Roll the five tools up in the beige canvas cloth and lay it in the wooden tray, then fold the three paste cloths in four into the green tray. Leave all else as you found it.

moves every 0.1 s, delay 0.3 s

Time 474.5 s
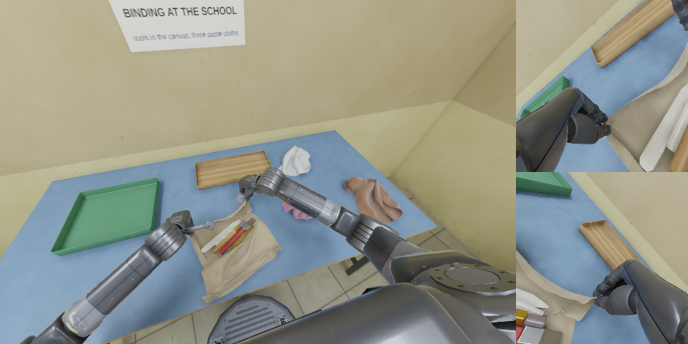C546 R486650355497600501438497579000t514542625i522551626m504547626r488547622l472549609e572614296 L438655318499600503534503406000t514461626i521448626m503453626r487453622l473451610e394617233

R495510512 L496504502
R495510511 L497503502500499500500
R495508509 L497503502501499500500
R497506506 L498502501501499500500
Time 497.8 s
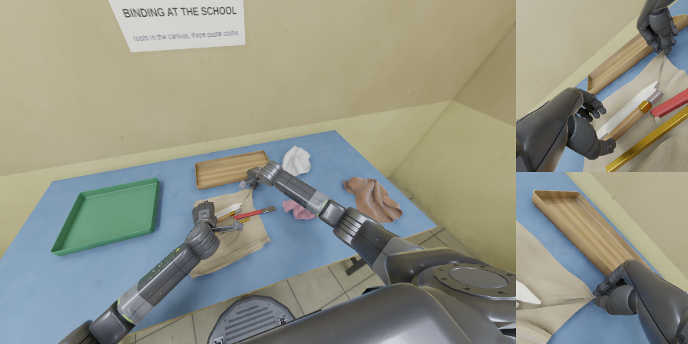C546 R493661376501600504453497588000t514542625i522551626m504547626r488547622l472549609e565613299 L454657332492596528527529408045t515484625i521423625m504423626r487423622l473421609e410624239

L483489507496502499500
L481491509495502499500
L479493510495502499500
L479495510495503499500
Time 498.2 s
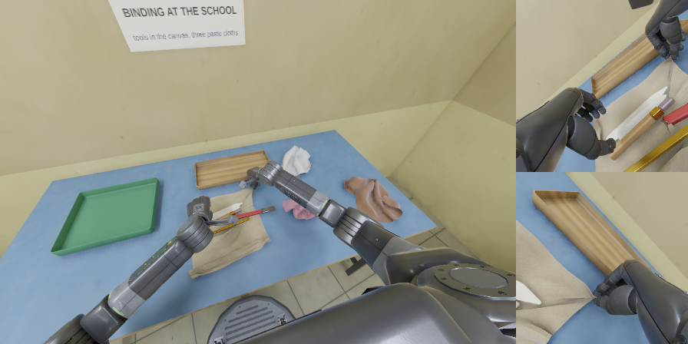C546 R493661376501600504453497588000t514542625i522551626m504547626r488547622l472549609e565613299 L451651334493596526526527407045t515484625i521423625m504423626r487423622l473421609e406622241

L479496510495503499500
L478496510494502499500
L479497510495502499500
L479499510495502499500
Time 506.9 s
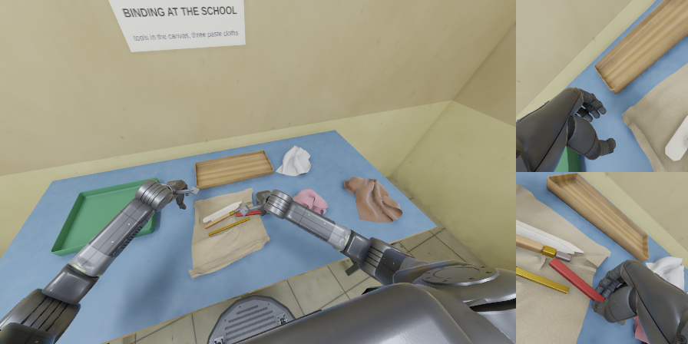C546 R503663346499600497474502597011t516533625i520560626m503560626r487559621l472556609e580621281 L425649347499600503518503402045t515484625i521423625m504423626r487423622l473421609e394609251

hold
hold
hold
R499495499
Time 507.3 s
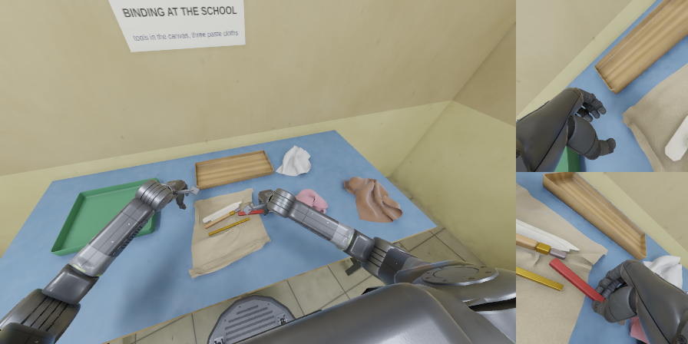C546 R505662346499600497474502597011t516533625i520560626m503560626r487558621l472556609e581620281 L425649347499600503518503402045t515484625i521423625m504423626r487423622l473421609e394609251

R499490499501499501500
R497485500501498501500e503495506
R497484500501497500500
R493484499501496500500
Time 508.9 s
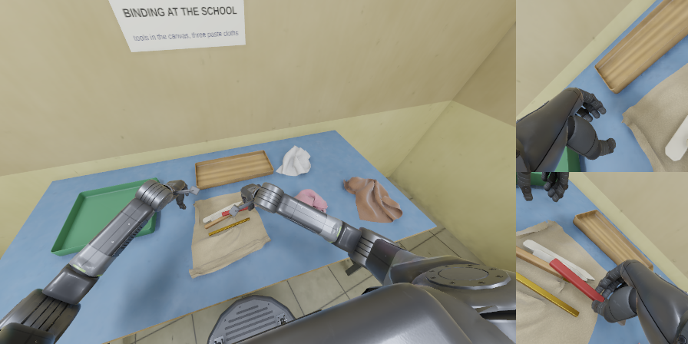C546 R487652345498600504453495588011t516533625i520560626m503560626r487558621l472556609e572620288 L425649347499600503518503402045t515484625i521423625m504423626r487423622l473421609e394609251

R480501497502494500500
R480501497502494500500
R480503497502494500500
R481504497502495501500e489499505
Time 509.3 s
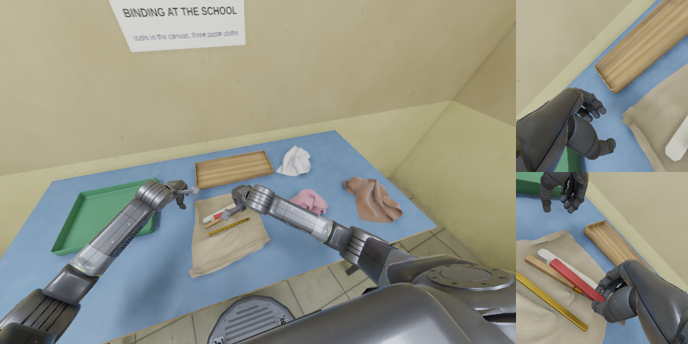C546 R478652344497600507446492584011t516533625i520560626m503560626r487558621l472556609e567620290 L425649347499600503518503402045t515484625i521423625m504423626r487423622l473421609e394609251

R482505497502495500500e490499505
R486504498502496500500e491500503
R489505498501497500500
R494504499
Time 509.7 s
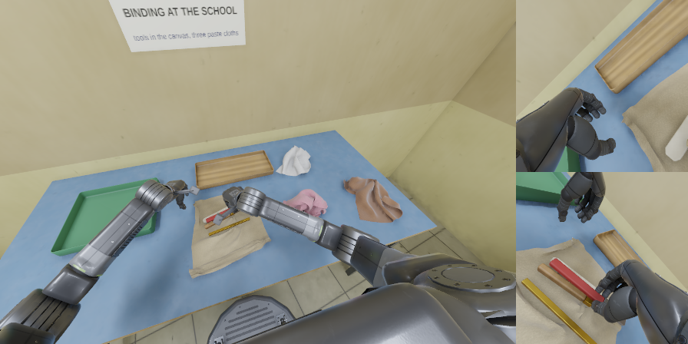C546 R471654343496600509440490580011t516533625i520560626m503560626r487558621l472556609e563621291 L425649347499600503518503402045t515484625i521423625m504423626r487423622l473421609e394609251

R496503499500499501500
R498501499500499501500
hold
hold
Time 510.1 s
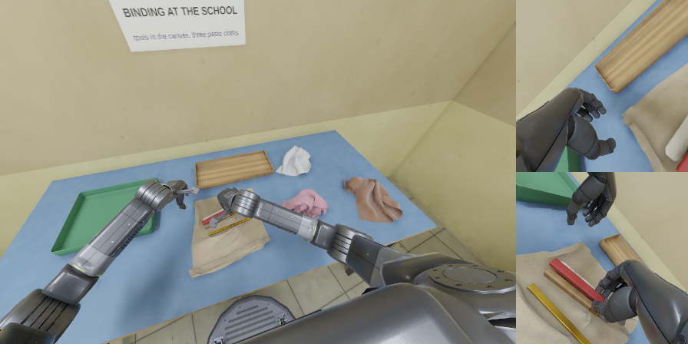C546 R467656343497599510437490577011t516533625i520560626m503560626r487558621l472556609e560621291 L425649347499600503518503402045t515484625i521423625m504423626r487423622l473421609e394609251

hold
R501499499
R501500499
R501501499
R501502499
R501502499
hold
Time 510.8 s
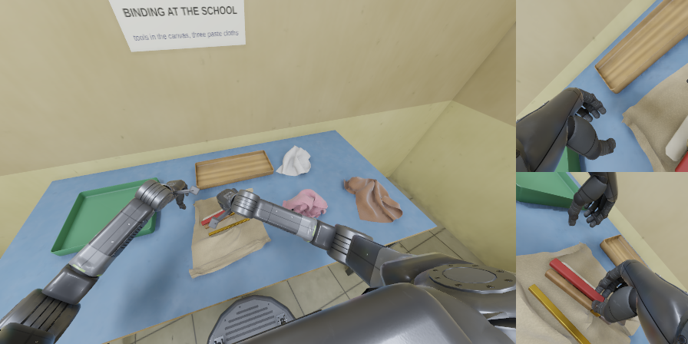C546 R466656343496599510437490577011t516533625i520560626m503560626r487558621l472556609e560621291 L425649347499600503518503402045t515484625i521423625m504423626r487423622l473421609e394609251

hold
hold
Rt500511497i500494498m501497499r500499500
Rt501500500i500499500m500499500r500499500
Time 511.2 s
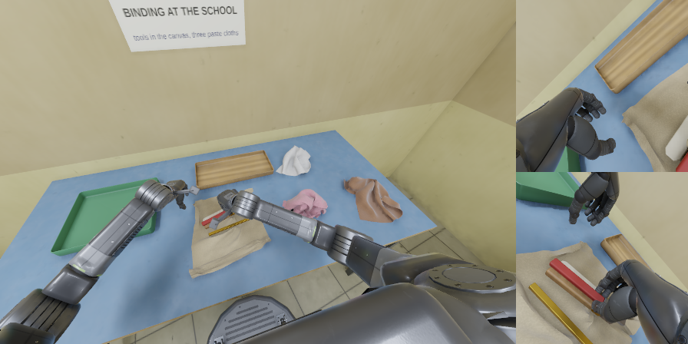C546 R467657343496599510437490577011t516533625i520560626m503560626r487558621l472556609e560621291 L425649347499600503518503402045t515484625i521423625m504423626r487423622l473421609e394609251

Rt500499500i500501500m500501500r500501500l500501500
Rt500499500i500502500m499502500r500502500l500502500
Rt499499500i500502500m500503500r500504500l500503500
Rt500498500i500503500m500503500r500504500l500504500
Rt499494499i500506499m500506499r500507500l500507500
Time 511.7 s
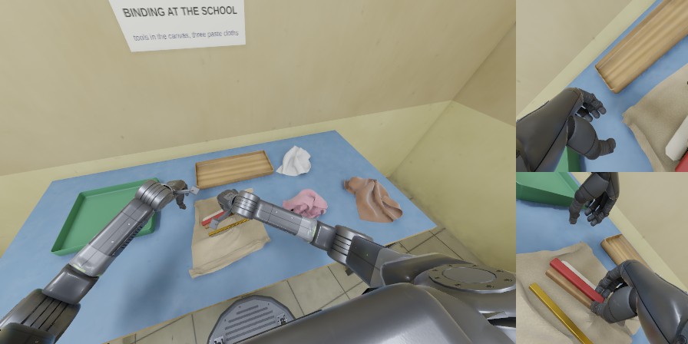C546 R467657343496599510437490577015t516531625i520561626m503560626r487559621l472556609e560621291 L425649347499600503518503402045t515484625i521423625m504423626r487423622l473421609e394609251

Rt499495499m500505499r500506500l500511500
Ri500503500m501503500l500508500
Rl501506500
hold
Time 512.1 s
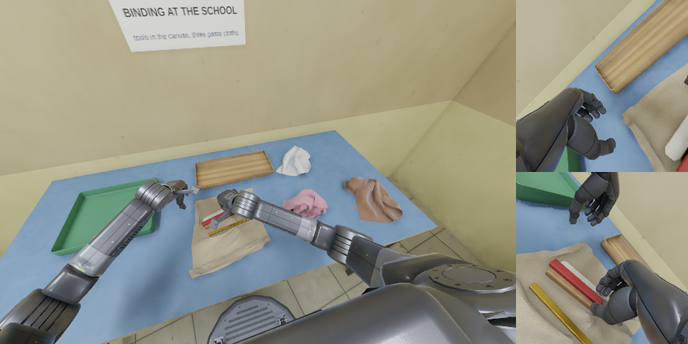C546 R467657343496599510437490577025t516527625i521567625m503566625r487566621l472564609e560621291 L425649347499600503518503402045t515484625i521423625m504423626r487423622l473421609e394609251

hold
R504490500500501499500t500501500
R508481501500503499500
R515477504500506499500
R522481507499509499500
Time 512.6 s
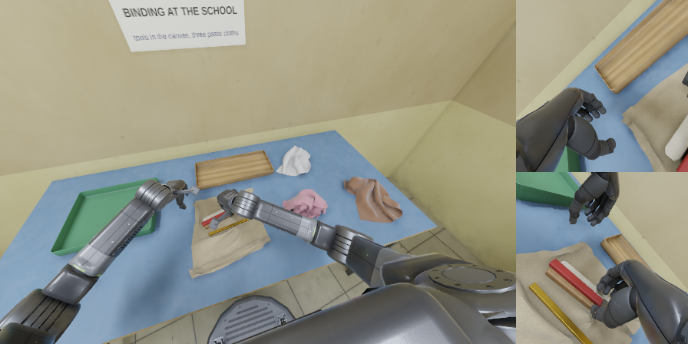C546 R467657343496599510437490577026t515526624i520567626m504567626r487568621l473570609e560621291 L425649347499600503518503402045t515484625i521423625m504423626r487423622l473421609e394609251

R526484509499510499500
R525486508499510499500
R516490505499507499500
hold
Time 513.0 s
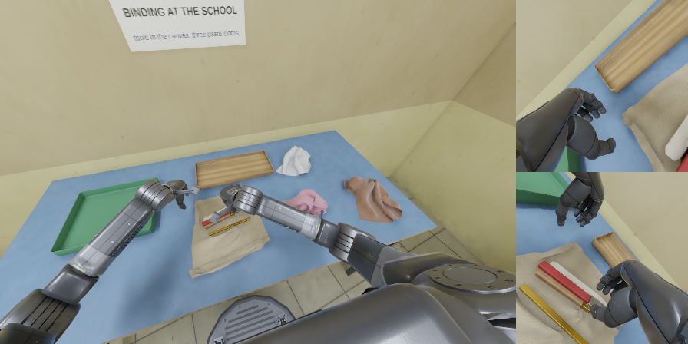C546 R472650344498599510442491581026t515527624i520567626m504567626r487568621l473570609e562620292 L425649347499600503518503402045t515484625i521423625m504423626r487423622l473421609e394609251

hold
hold
hold
R510503498499503500500t500498500i501502500m500502500r500502500l500502500 L506501489500499500500t500501500i500499500m500499500r500498500l500498500e497501495
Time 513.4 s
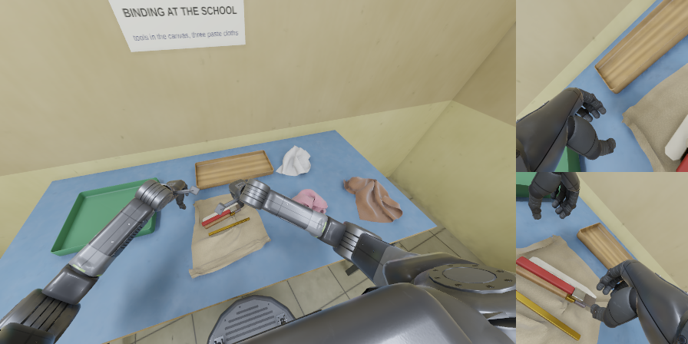C546 R479647347500600508451492587026t515527624i520567626m504567626r487568621l473570609e564619292 L425649347499600503518503402045t515484625i521423625m504423626r487423622l473421609e394609251

R520507496498506500500 L512505478499498500500
R531512494496510500500 L519510465499496500500m500499500
R535514493495512500500 L523513460499496499500
R530520493496510499500 L523516462499496499500
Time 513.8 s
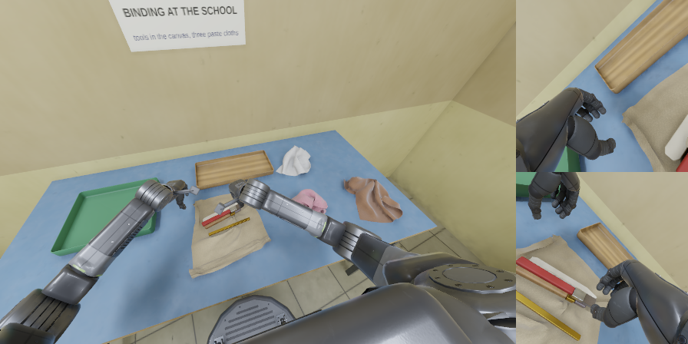C546 R479647347500600508451493587026t515526624i521568626m504567626r487568621l473570609e565619292 L426649346499600503519503402046t515484625i521423625m504423626r487422622l473421609e394609250

R521523494498506499500e515502488 L519517469
R510520496 L515516479
R506514497 L510513487
R502507498
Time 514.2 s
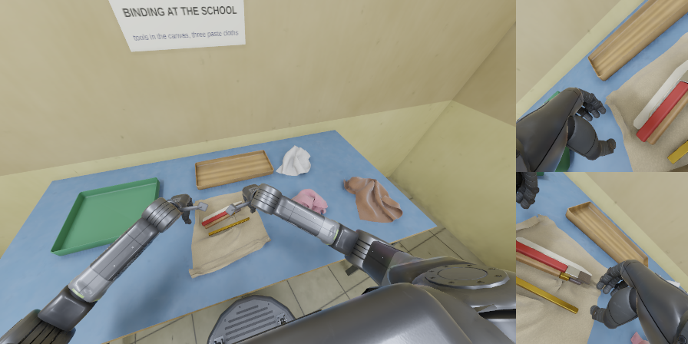C546 R492654344501600502465498594029t515525624i521569626m504569626r487570621l473572609e573621285 L435655330499600502524502403047t515484624i521422625m504422626r487421622l473419609e395615240

R501503499 L502501498
hold
hold
hold
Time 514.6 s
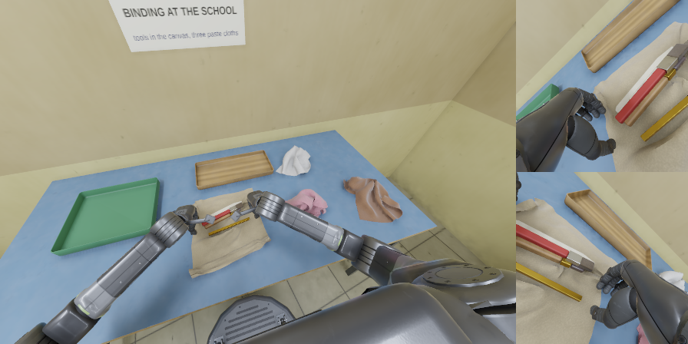C546 R495660343502600502466499594029t515525624i521569626m504569626r487570621l473572609e575622284 L438660326499600502525502403047t515484624i521422625m504422626r487421622l473419609e396617238

L500500500500499500500
hold
R500501499 L500502500
R499503499 L500503500
R499505499 L500505500
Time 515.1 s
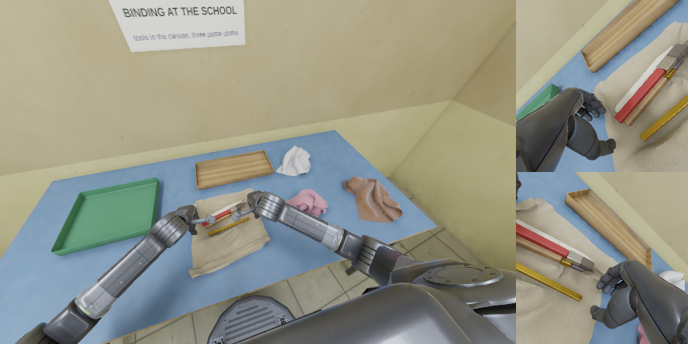C546 R495660343502600502466499594029t515525624i521569626m504569626r487570621l473572609e575622284 L438660326499600501525501403047t515484624i521422625m504422626r487421622l473419609e396617238

R499505500 L500504500
R499504500 L501505500
R499504500 L501504500
L501503499
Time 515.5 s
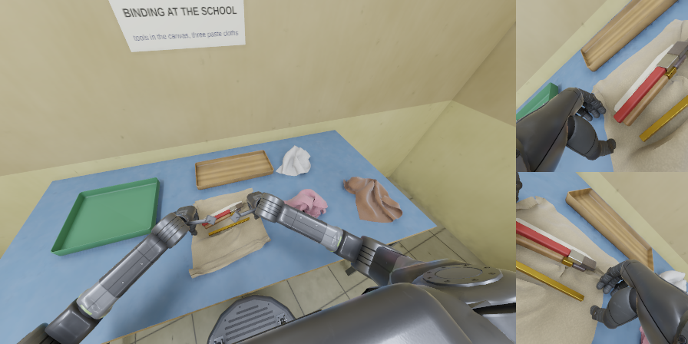C546 R494662343502600502466499594029t515525624i521569626m504569626r487570621l473572609e575622283 L438662326499600501525501403047t515484624i521422625m504422626r487421622l473419609e397617238

hold
hold
hold
Lt500501500
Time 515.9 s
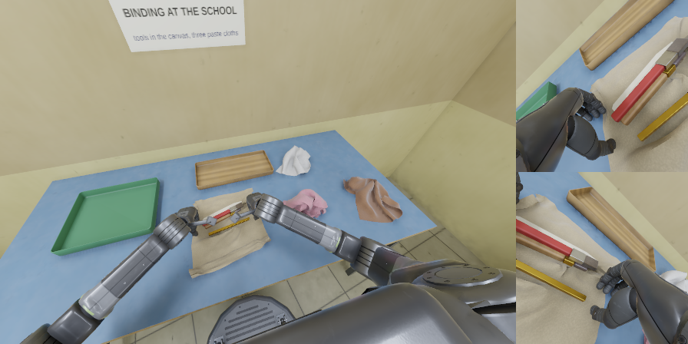C546 R494663343501600502466499594029t515525624i521569626m504569626r487570621l473572609e574622283 L438663326500600501525501403047t515484624i521422625m504422626r487421622l473419609e397618237

hold
R502500498 L499500500
R504500495500501500500t500499501 L497500500
R508500492 L494499499
R512500489500502500500 L491499499
R513500488 L491499498
R512500489500502500500t499497500 L492499499
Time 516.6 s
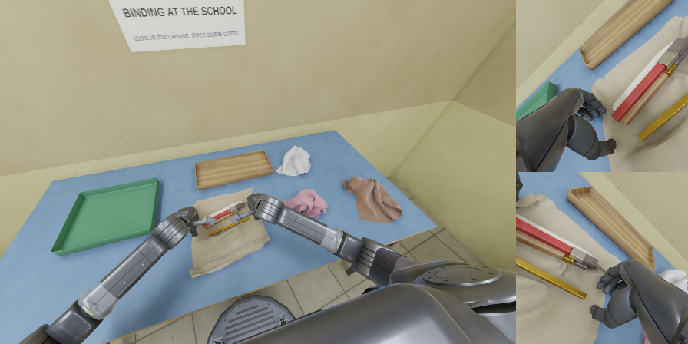C546 R495662342501600502467499594028t515526625i521569626m504569626r487570621l473572609e576623282 L437663326500600501526501403048t515485624i521422625m504422626r487421622l473419609e397617237

R509500491 L494500499
R507500493t499497500 L495500500
R505500496
hold
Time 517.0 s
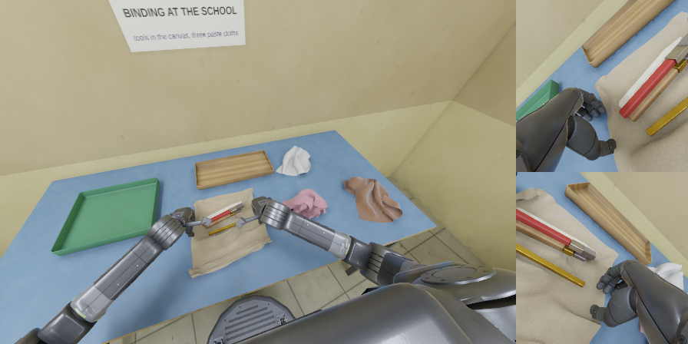C546 R499662338501600502469499595029t515525625i521569626m504569626r487570621l473572609e579623279 L434663325500600501525501403048t515485624i521422625m504422626r487421622l473419609e395617236

Rt499498500
hold
hold
R500495500t499505500i500494500m500494500r500495500l500495500 L500491500500502500500t499495500i500505500m500505500r500506500l500505500e494494502
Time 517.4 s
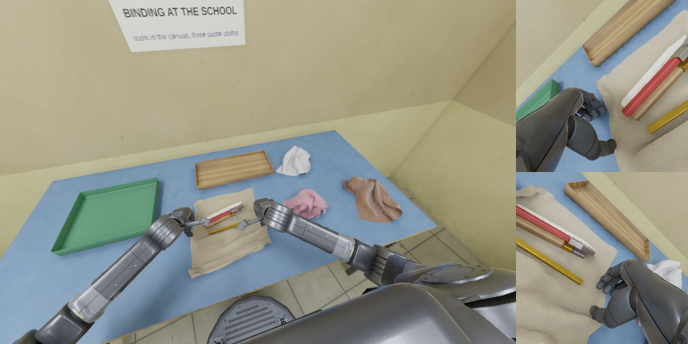C546 R501662337501600502469499595030t515524625i521569626m504569626r487570621l473572609e581622278 L433663325500600501525501403048t516485624i521422625m504422626r487421622l473419609e394616236

R499490501t500511500m500489500r500489500l500489500 L499483501500504500500
R496484504i500494500m500494500 L497480504500509500500t500495500i500505500m500505500l500505500
R494482507t500505500i500493500m500494500r500495500l500495500 L497485506500514500500i500501500m500501500r500505500l500506500
R490483511499499500500i500498499m500498499r500496500l500496500 L495489508499518500500t500493499i500503499m500502499r500506500l500506500
R489486514t501507497i499494498m500495498r500499500l500499500 L496493508499520500500t500499500i500501500m500501500r500500499l500499500
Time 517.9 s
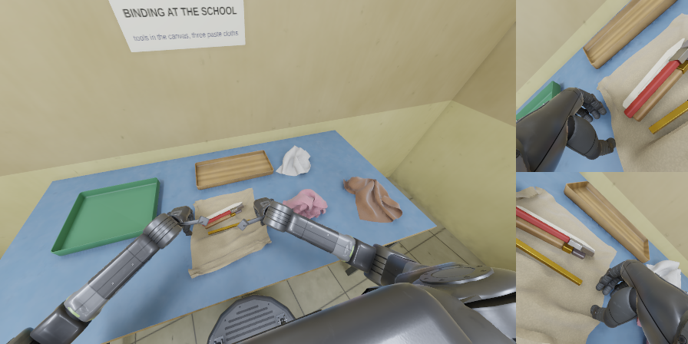C546 R501661337502600502469499595018t515530625i521564626m504562626r487563622l472565609e580622279 L433659326500600501522501403040t515481624i521426625m504426626r487426622l473423609e391614237

R486488517499498500500t500502500i500498500m500499500 L495494509499521500500l500497500
R486489519499498500500t500505499i500496500m500499500l500501500 L496494510499521500500l500497500
R486489520499498500500t501509497i500495498m500498499 L495493510499521500500i500499500
R486490519499498500500t500498501i500501500m500501500e484493519 L496494509499521500500
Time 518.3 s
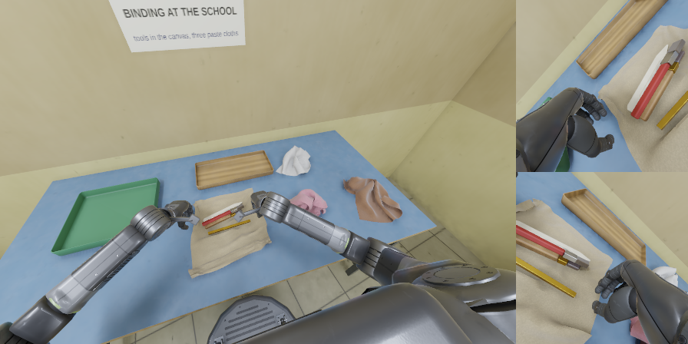C546 R497655341502600501468500595009t515534624i521560625m504558625r487558622l472560609e577622283 L431656328499600500501500400033t515477624i521429625m504428625r487431622l472428609e387609238

R485493517499498500500 L496494508500521500500
R483495515499498500500m500502501 L497495509500521500500
R481497513499498499500 L498496511500521500500
R478498511 L499497512499521500500
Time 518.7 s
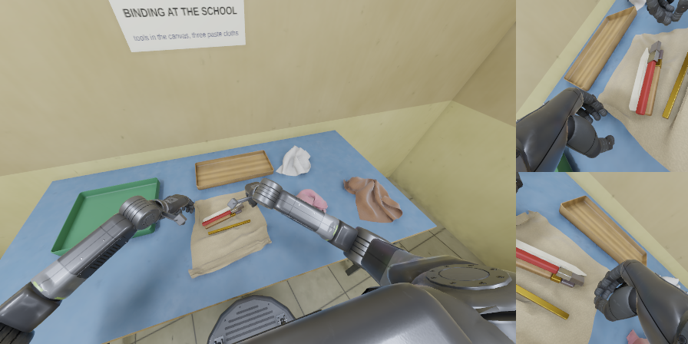C546 R491651349502600499465502594002t516540623i521556624m504557624r487558622l472561609e569619291 L429654332499600499469499405036t515479624i521428625m504428625r487427621l472425609e382601243

R477500510499498500500 L500498513499521500500
R477501509499498500500 L500499515500522500500
R478503508499498500500 L501500516501522500500
R478503508 L500500516500521500500
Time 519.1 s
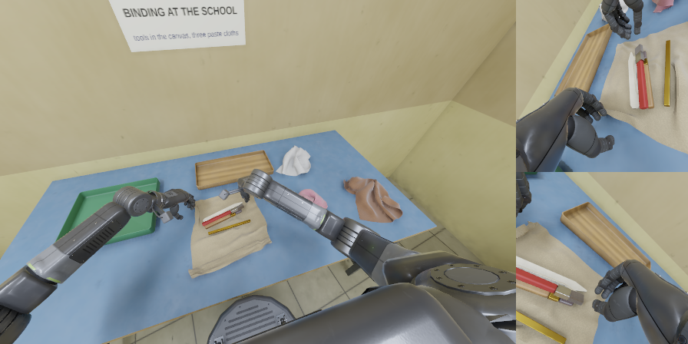C546 R484650354503600497463503593008t515535625i521559625m504558625r487558622l472561609e563618295 L428653336499600499447498415036t515479624i521427625m504428625r487427621l472425609e382598248

R479505507499499500500 L500499515500521500500
R481507506499499500500 L500499515500521500500
R486510503 L501500513500519500500
R490511502 L501500511501516500500
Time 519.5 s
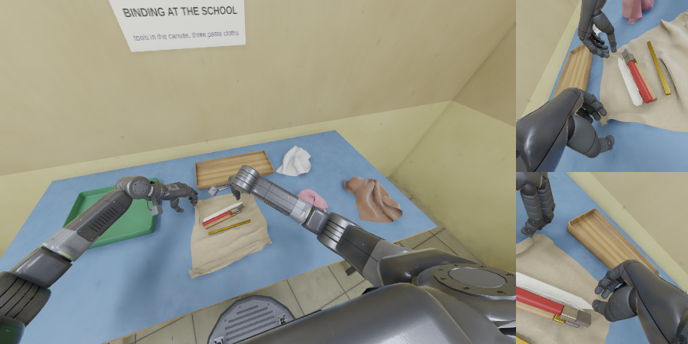C546 R474652358503600496461505592008t515535625i521559625m504558625r487558622l472561609e551616298 L427653343498600499422498437036t515479624i521427625m504428625r487427621l472425609e389596259

R494510500 L501499507501512500500
R496507499 L500499505500508500500
R499503498 L500498503500504501500
hold
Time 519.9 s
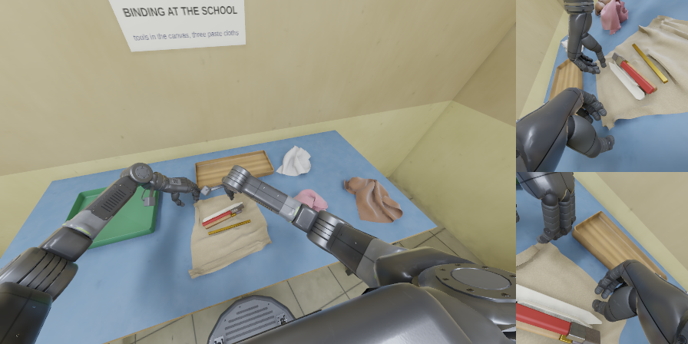C546 R468656359504600495460506591008t515535625i521559625m504558625r487558622l472561609e546616298 L427653348499600499409499458036t515479624i521427625m504428625r487427621l472425609e395594267

R501499499500499500500 L501499499
L501499499500500500500
R501499500
hold
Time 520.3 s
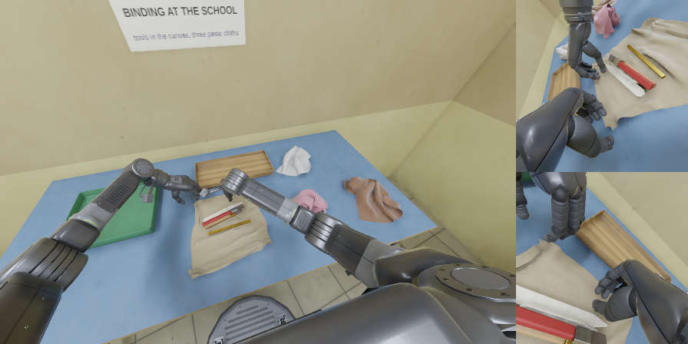C546 R468658359503600495460506592008t515535625i521559625m504558625r487558622l472561609e546616298 L427653350498600499407498463036t515479624i521427625m504428625r487427621l472425609e397593270

R501501500
R501504499
R501507498
R501507498
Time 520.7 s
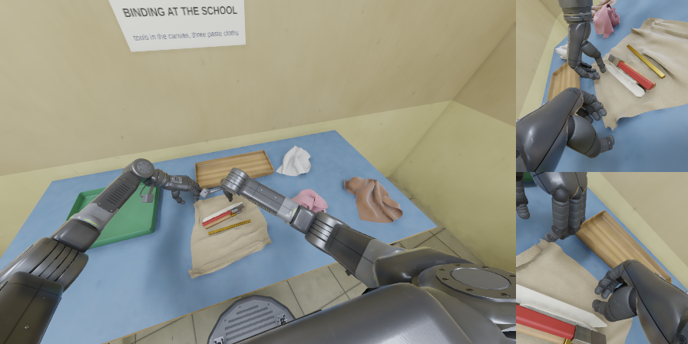C546 R468658359504600495459506591008t515535625i521559625m504558625r487558622l472561609e546616298 L427653350498600499407498463036t515479624i521427625m504428625r487427621l472425609e397593270

R501507498
R500507498
R500506498
hold
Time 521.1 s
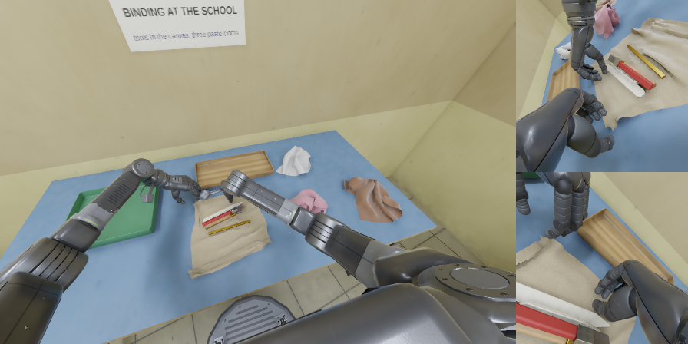C546 R468661359504600495459506591008t515535625i521559625m504558625r487558622l472561609e546617297 L427653350498600499407498463036t515479624i521427625m504428625r487427621l472425609e397593270

hold
hold
R502499498501501500500t500495500i500505500m500505500r500506500l500505500
Rt500490500i500512500m500510500r500509500l500508500
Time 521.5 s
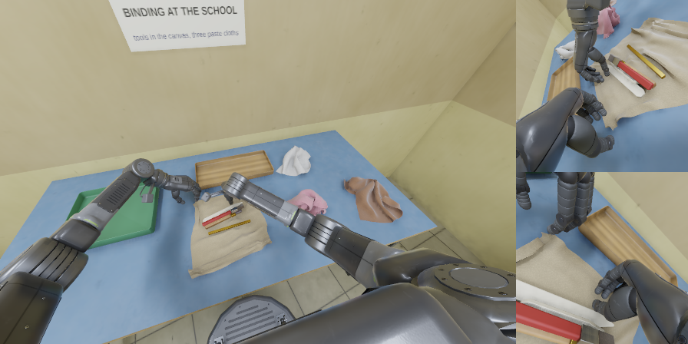C546 R468663359504600495459506591008t515535625i521559625m504558625r487558622l472561609e546617297 L427653350498600499407498463036t515479624i521427625m504428625r487427621l472425609e397593270

R502499497501502500500i500510500r500510500l500508500
R502499497l500506500
R501499497500502500500
R501499497
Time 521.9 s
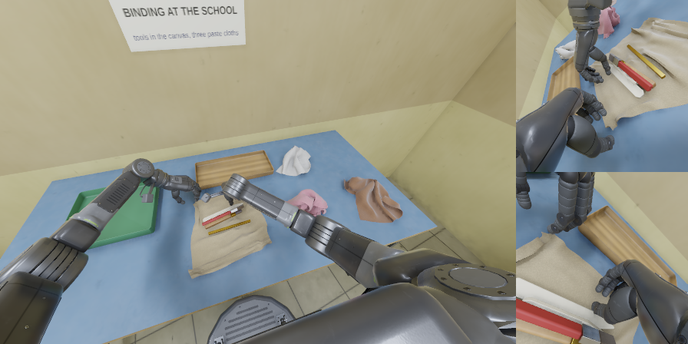C546 R468663358504600496460505592020t515530625i521565625m504565625r487565622l472567609e546618296 L427653350498600499407498463036t515479624i521427625m504428625r487427621l472425609e397593270

R501499498500501501500
Rt500498500
hold
hold
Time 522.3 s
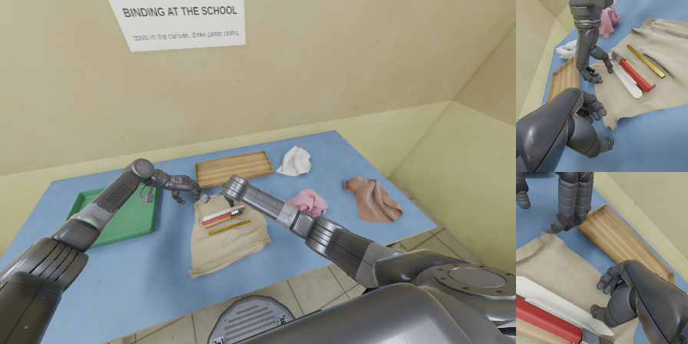C546 R468663357503600496462505593028t515526625i521569625m504568625r487569622l472571609e546618295 L427653350498600499407498463036t515479624i521427625m504428625r487427621l472425609e397593270

Ri500499500
hold
hold
hold
R501499498500501500500t500494500i500506500m500506500r500506500l500506500
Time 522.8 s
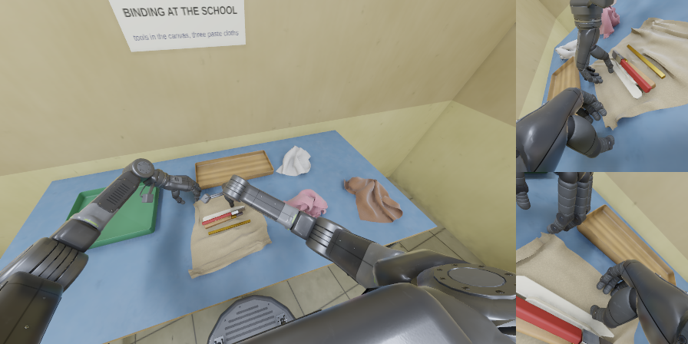C546 R468663357503600496463505593028t515525624i521569625m504568625r487569622l472571609e546618295 L427653350498600499407498463036t515479624i521427625m504428625r487427621l472425609e397593270

R501499497t500492500i500508500m500508500r500508500l500508500
R501499496501502500500
Rt500494500i500504500m500504500
R502499496500502500500
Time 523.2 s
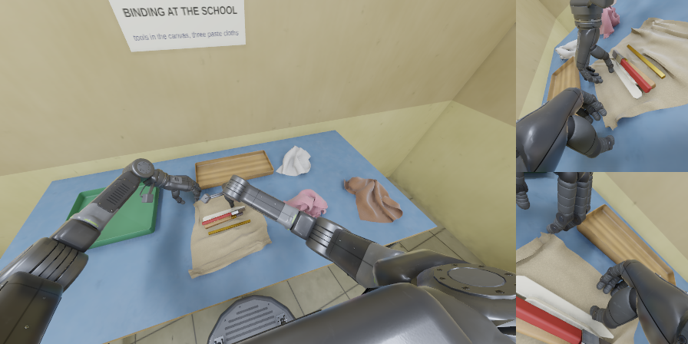C546 R468663357503600496463505593036t515521624i521573625m504573625r487574622l472576610e546618295 L427653350498600499407498463036t515479624i521427625m504428625r487427621l472425609e397593270

hold
R501499497500501500500t500497500
hold
hold
